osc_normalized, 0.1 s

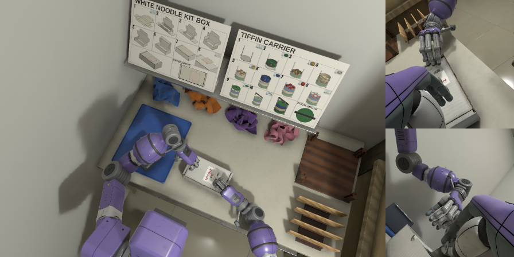R 497 -51 888, 39 78 -49, -1 54 84, 0, tips 15 43 124, 21 53 125, 4 51 123, -12 49 122. L 510 124 928, -10 18 -98, 3 98 17, 60, tips 15 -10 124, 21 -85 126, 4 -85 125, -13 -85 122. Base. Camera 157 -100 2332, 35 17 -92, 43 -90 -1

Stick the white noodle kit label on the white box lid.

[0.000, 0.000, 0.000, 0.000, 0.000, 0.000, 1.00, 0.000, 0.000, 0.000, 0.000, 0.000, 0.000, 0.000, 0.000, 0.000, 0.000, 0.000, 0.000, 0.000, 0.000, 0.000, 0.000, 0.000, 0.000, -0.26, 0.000, 0.000, 0.000, 0.000, 0.000, 0.000, 0.000, 0.000, 0.000, 0.000, 0.000, 0.000, 0.000, 0.000, 0.000]
